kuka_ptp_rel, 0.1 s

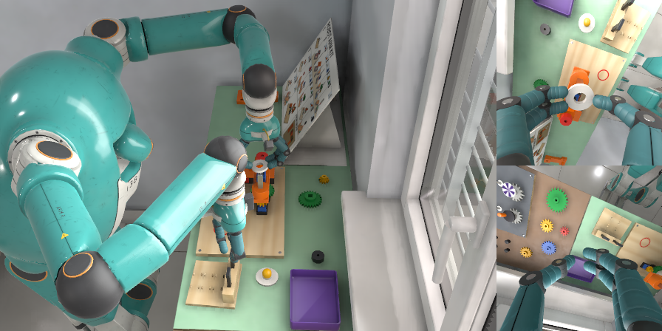R joints 83 85 -49 124 101 -96 -53, 398 -271 262, 0 0 -100, -40 92 0, 11, tips 0 -15 145, 12 13 146, -12 14 147. L joints 104 42 -69 103 -87 94 -82, 440 23 226, 0 0 -100, -97 -25 0, 32, tips 0 27 130, 12 -22 130, -12 -22 130. Torso joints 439. Base. Camera 494 -1020 1114, -6 76 -65, 100 6 -3

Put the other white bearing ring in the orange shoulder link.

R: PTP_REL {A1 0.00, A2 0.03, A3 0.02, A4 0.05, A5 0.02, A6 0.01, A7 0.02}
R: GRIP(11.6)
L: PTP_REL {A1 -0.62, A2 0.00, A3 -0.15, A4 0.07, A5 -0.37, A6 -0.54, A7 -0.15}
L: GRIP(16.8)
